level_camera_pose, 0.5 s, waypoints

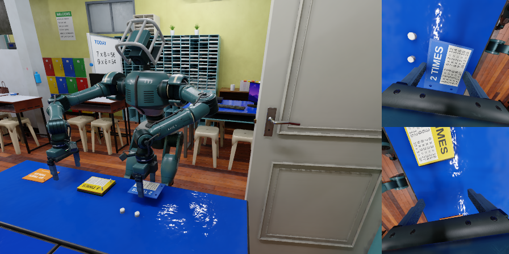R -549 477 739, 0 100 0, -26 0 -97, 104. L -169 484 641, 0 100 0, 26 0 97, 89. Base. Camera 540, 0 33 94, 100 -1 0
R363619435500600500474500403104 L458621410500600500526500597089 B500500500

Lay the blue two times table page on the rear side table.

R393620427500600500473500404104 L503622398500600500526500597084
